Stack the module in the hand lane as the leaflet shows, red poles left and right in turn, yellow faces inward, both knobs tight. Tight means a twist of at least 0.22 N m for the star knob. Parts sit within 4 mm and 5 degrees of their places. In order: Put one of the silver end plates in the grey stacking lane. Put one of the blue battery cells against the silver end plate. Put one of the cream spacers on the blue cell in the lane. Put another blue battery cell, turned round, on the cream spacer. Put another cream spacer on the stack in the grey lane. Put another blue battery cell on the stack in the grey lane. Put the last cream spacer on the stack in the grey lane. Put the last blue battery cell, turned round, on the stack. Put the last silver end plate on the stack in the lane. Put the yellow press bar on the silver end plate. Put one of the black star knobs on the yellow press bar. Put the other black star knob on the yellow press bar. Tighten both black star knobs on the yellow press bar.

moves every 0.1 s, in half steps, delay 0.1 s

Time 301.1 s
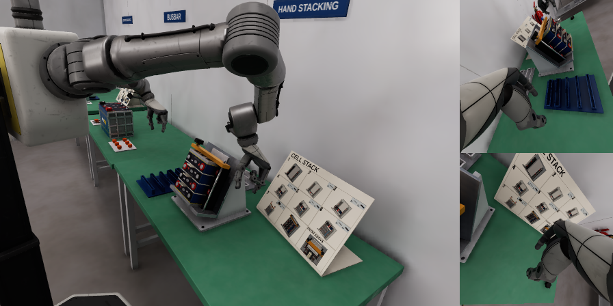C522 R523606444472592471590536526030t513519634i517583635m507547580r489543571e509496385 L416605585500600500408500539031t513482634i517416635m506453580r489456572e308548580

R530540395506488498500
R527542395506488495500
R524544397508488497500
R523546396508488497500
R521548397509490495500
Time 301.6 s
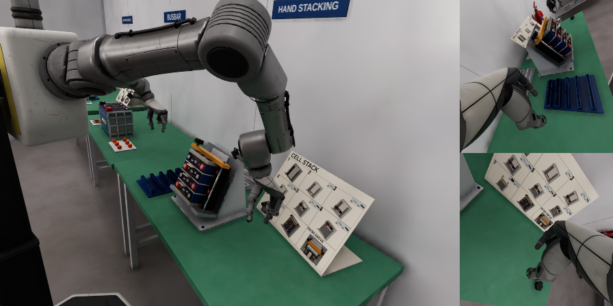C522 R532619415477594474586533539030t513519634i517583635m507547580r489543571e500496368 L416605585500600500408500539031t513482634i517416635m506453580r489456572e309548580

R518550397508490494500
R516552396509490493500
R512554399512490493500
R511556400515490490500
R511560400516490488500
